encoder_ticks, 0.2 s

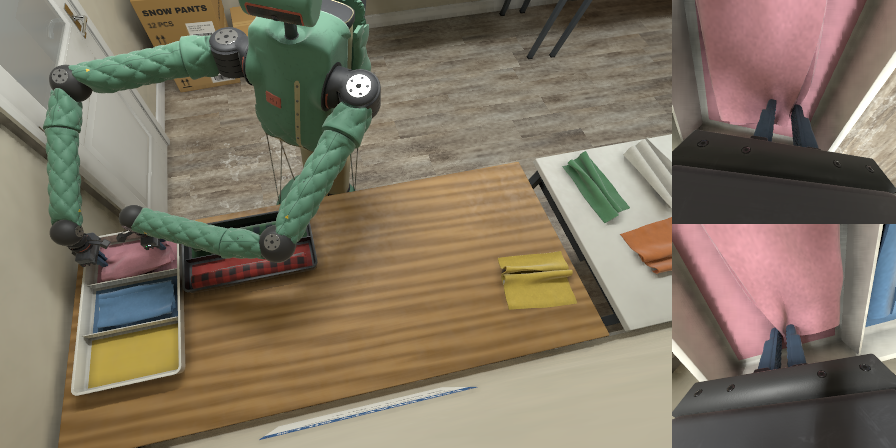R joints 90 55 -112 86 -88 60 -98, 860 -450 21, 12 9 -99, 78 60 15, 9. L joints 72 -2 -90 80 70 -89 29, 708 -296 23, 3 3 -100, -79 -61 -4, 22. Torso joints 683. Base. Camera 893 517 1272, -39 -17 -90, -42 91 1
3072,2677,779,3026,1052,2728,936,9,2872,2031,1028,2955,2848,1039,2379,22,683,0,0,2048

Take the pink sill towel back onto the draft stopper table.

3070,2674,779,3023,1050,2726,937,9,2870,2034,1029,2958,2848,1043,2378,19,682,0,0,2048
